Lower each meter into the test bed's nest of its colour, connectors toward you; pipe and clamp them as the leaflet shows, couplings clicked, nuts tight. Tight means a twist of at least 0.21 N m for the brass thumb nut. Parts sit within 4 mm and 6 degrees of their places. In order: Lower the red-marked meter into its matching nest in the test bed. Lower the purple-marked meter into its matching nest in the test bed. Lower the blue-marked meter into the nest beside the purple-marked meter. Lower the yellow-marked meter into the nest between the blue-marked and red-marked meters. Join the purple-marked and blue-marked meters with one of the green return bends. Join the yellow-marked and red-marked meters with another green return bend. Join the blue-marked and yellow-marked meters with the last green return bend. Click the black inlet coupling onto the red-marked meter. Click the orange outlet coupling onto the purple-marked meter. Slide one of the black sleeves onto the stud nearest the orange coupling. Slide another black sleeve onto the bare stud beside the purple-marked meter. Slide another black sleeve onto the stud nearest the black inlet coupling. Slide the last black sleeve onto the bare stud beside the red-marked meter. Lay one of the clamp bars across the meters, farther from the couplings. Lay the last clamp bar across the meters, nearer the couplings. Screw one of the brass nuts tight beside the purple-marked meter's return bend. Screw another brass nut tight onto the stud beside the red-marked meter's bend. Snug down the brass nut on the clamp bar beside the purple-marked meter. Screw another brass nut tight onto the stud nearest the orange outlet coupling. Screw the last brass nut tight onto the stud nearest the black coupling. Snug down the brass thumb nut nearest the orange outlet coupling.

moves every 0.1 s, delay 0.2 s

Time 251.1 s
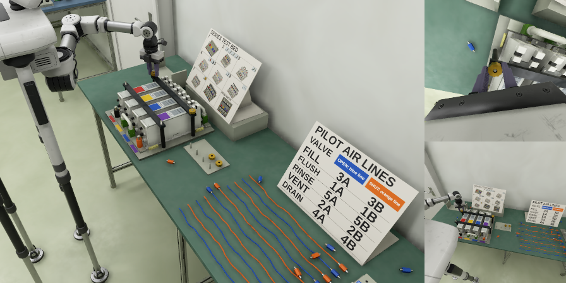C540 R428734663500600500576500435029e338677674

R501502500500562500500
R501502500500562500500
R501502500500562501500
R501502499500562501500
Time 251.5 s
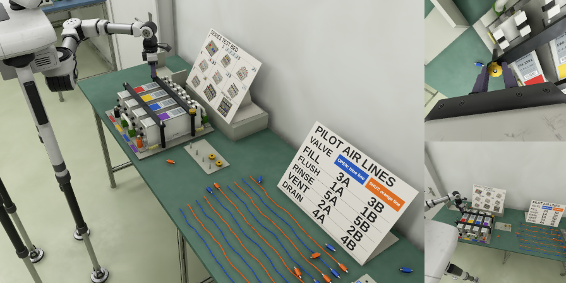C540 R428734663500600500511500401029e338681674

R501502499500562500500
R501502499499562500500
R501502499499562500500
R501502499499562500500e502511501
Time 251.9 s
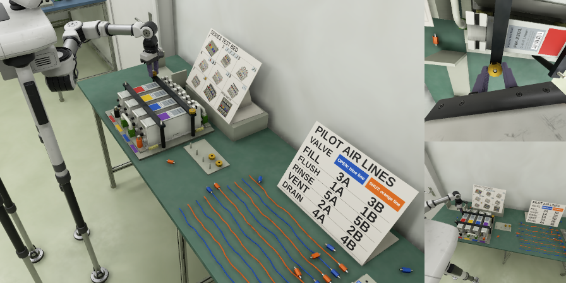C540 R428734664500600501431500428029e338684675

R501501498500562500500
R501501498500562500500
R500501498499563501500
R500501498499563501500
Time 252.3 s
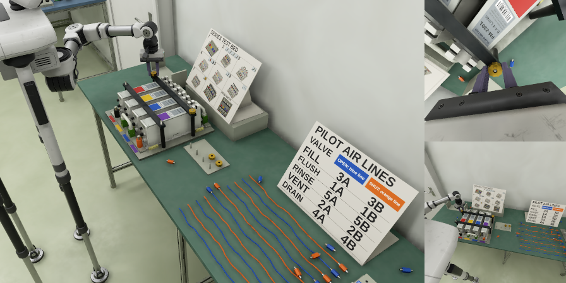C540 R428734664500600501400500506029e339688675

R500501499500562501500
R500501499500562500500
R500501499500558500500e502510501
R500501499500538500500
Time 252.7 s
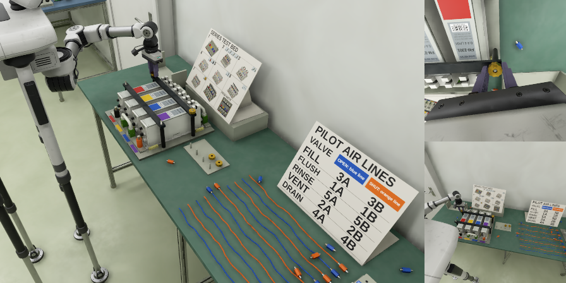C540 R428734664500600500441500580029e339690675

R500501499500516500500
hold
hold
R500500500
